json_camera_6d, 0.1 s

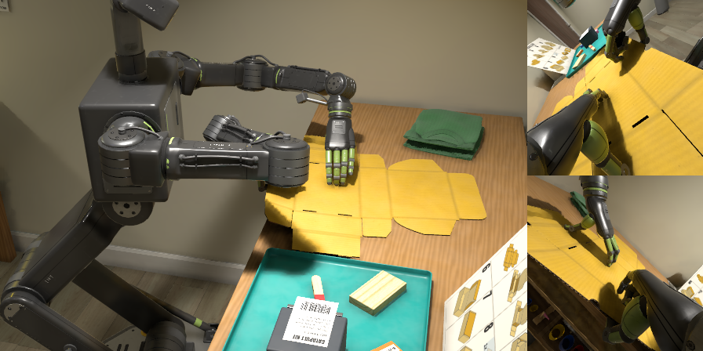R 48 33 1662, 24 84 49, 97 -21 -12, 26, tips 16 18 107, 16 74 107, 6 44 74, -10 40 66, -21 39 60. L 182 -13 1778, 2 87 50, 11 -50 86, 96, tips 15 37 106, 21 -130 107, 3 -132 107, -12 -131 104, -31 -125 84. Base. Camera 1732, -2 -86 -50
{"right": {"position": [0.048, 0.033, 1.662], "rotation": [-0.002, -0.502, 0.865, 0.970, -0.210, -0.119], "gripper": 0.026, "thumb": [0.016, 0.018, 0.107], "index": [0.016, 0.074, 0.107], "middle": [0.006, 0.044, 0.074], "ring": [-0.010, 0.040, 0.066], "little": [-0.021, 0.039, 0.060]}, "left": {"position": [0.182, -0.013, 1.778], "rotation": [-0.994, -0.032, 0.105, 0.107, -0.496, 0.862], "gripper": 0.096, "thumb": [0.015, 0.037, 0.106], "index": [0.021, -0.130, 0.107], "middle": [0.003, -0.132, 0.107], "ring": [-0.012, -0.131, 0.104], "little": [-0.031, -0.125, 0.084]}, "base": [0.000, 0.000, 0.000]}

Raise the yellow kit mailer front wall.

{"right": {"position": [0.059, 0.021, 1.654], "rotation": [0.033, -0.505, 0.862, 0.985, -0.129, -0.113], "gripper": 0.024, "thumb": [0.017, 0.019, 0.106], "index": [0.017, 0.075, 0.107], "middle": [0.006, 0.044, 0.075], "ring": [-0.010, 0.040, 0.066], "little": [-0.021, 0.039, 0.059]}, "left": {"position": [0.179, -0.008, 1.783], "rotation": [-0.994, -0.041, 0.104, 0.110, -0.512, 0.852], "gripper": 0.096, "thumb": [0.015, 0.036, 0.106], "index": [0.022, -0.129, 0.107], "middle": [0.004, -0.127, 0.110], "ring": [-0.012, -0.130, 0.104], "little": [-0.031, -0.125, 0.083]}, "base": [0.000, 0.000, 0.000]}
